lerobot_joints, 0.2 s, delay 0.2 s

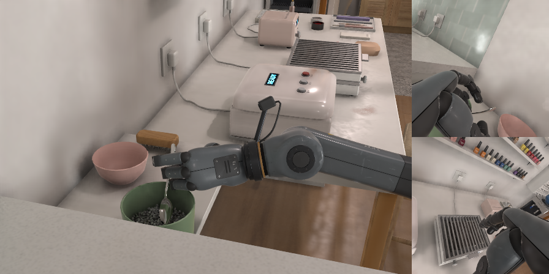R joints 105 37 -70 74 -105 84 -120, 602 68 332, 0 0 -100, 100 0 0, 96, tips 17 -13 122, 29 106 124, 6 107 125, -18 107 121. L joints 2 17 52 88 -8 -26 84, 402 792 97, 85 33 -41, 28 -94 -18, 17, tips 17 -23 107, 26 -69 109, 6 -44 74, -13 -41 66. Torso joints 605. Camera -210 1057 516, 77 -42 -49, -48 -88 0
{"right_j1.pos": 105.3, "right_j2.pos": 36.7, "right_j3.pos": -70.1, "right_j4.pos": 73.6, "right_j5.pos": -105.2, "right_j6.pos": 84.2, "right_j7.pos": -120.2, "right_grip.pos": 100, "right_thumb_x.pos": 16.8, "right_thumb_y.pos": -12.6, "right_thumb_z.pos": 122.0, "right_index_x.pos": 29.1, "right_index_y.pos": 105.9, "right_index_z.pos": 123.5, "right_middle_x.pos": 5.6, "right_middle_y.pos": 106.9, "right_middle_z.pos": 124.6, "right_ring_x.pos": -18.0, "right_ring_y.pos": 106.8, "right_ring_z.pos": 121.1, "left_j1.pos": 1.6, "left_j2.pos": 17.1, "left_j3.pos": 51.9, "left_j4.pos": 88.3, "left_j5.pos": -7.7, "left_j6.pos": -26.5, "left_j7.pos": 83.8, "left_grip.pos": 18, "left_thumb_x.pos": 17.0, "left_thumb_y.pos": -22.9, "left_thumb_z.pos": 107.2, "left_index_x.pos": 26.0, "left_index_y.pos": -69.3, "left_index_z.pos": 109.0, "left_middle_x.pos": 5.6, "left_middle_y.pos": -44.1, "left_middle_z.pos": 73.6, "left_ring_x.pos": -13.1, "left_ring_y.pos": -40.5, "left_ring_z.pos": 65.8, "t1.pos": 605.0}

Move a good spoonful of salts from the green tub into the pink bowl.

{"right_j1.pos": 105.3, "right_j2.pos": 36.8, "right_j3.pos": -70.1, "right_j4.pos": 73.7, "right_j5.pos": -105.1, "right_j6.pos": 84.2, "right_j7.pos": -120.2, "right_grip.pos": 100, "right_thumb_x.pos": 16.8, "right_thumb_y.pos": -12.6, "right_thumb_z.pos": 122.0, "right_index_x.pos": 29.1, "right_index_y.pos": 105.9, "right_index_z.pos": 123.5, "right_middle_x.pos": 5.6, "right_middle_y.pos": 106.9, "right_middle_z.pos": 124.6, "right_ring_x.pos": -18.0, "right_ring_y.pos": 106.8, "right_ring_z.pos": 121.1, "left_j1.pos": -2.4, "left_j2.pos": 16.1, "left_j3.pos": 51.7, "left_j4.pos": 94.3, "left_j5.pos": -5.1, "left_j6.pos": -29.2, "left_j7.pos": 83.6, "left_grip.pos": 18, "left_thumb_x.pos": 17.1, "left_thumb_y.pos": -23.1, "left_thumb_z.pos": 108.0, "left_index_x.pos": 25.7, "left_index_y.pos": -69.5, "left_index_z.pos": 108.9, "left_middle_x.pos": 5.6, "left_middle_y.pos": -44.1, "left_middle_z.pos": 74.1, "left_ring_x.pos": -13.2, "left_ring_y.pos": -40.7, "left_ring_z.pos": 66.2, "t1.pos": 605.0}
